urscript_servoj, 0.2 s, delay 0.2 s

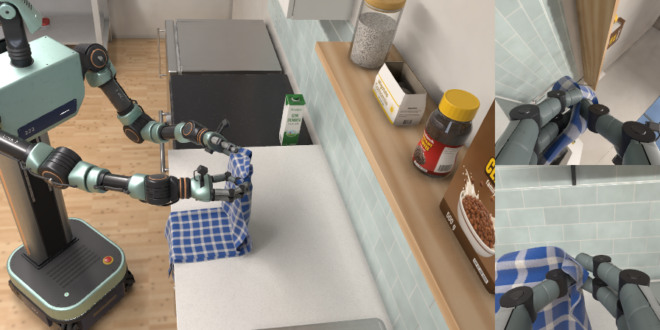R joints 69 -19 34 59 -32 27, 834 122 1212, 71 70 0, 70 -71 0, 0, tips 0 -8 146, 12 6 148, -12 5 147. L joints 22 13 100 63 -16 95, 714 249 1187, 91 -24 34, -42 -58 70, 0, tips 0 8 146, 12 -3 148, -12 -4 146. Torso joints 700. Camera 1348 -702 2194, -38 62 -68, 80 59 9
servoj([1.2030, -0.3292, 0.5933, 1.0378, -0.5531, 0.4727]) # right
rq_move(255) # right
set_thumb([0.000, -0.008, 0.146]) # right
set_index([0.012, 0.006, 0.148]) # right
set_middle([-0.012, 0.005, 0.147]) # right
servoj([0.3784, 0.2319, 1.7414, 1.0961, -0.2757, 1.6577]) # left
rq_move(255) # left
set_thumb([0.000, 0.008, 0.146]) # left
set_index([0.012, -0.003, 0.148]) # left
set_middle([-0.012, -0.004, 0.146]) # left
set_torso([0.700])

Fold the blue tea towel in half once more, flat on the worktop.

servoj([1.1863, -0.3264, 0.5676, 1.0984, -0.5369, 0.3979]) # right
set_thumb([0.000, 0.011, 0.136]) # right
set_index([0.012, -0.010, 0.140]) # right
set_middle([-0.012, -0.010, 0.140]) # right
servoj([0.3529, 0.2075, 1.7208, 1.1388, -0.2345, 1.5715]) # left
set_thumb([0.000, -0.011, 0.136]) # left
set_index([0.012, 0.012, 0.140]) # left
set_middle([-0.012, 0.008, 0.140]) # left
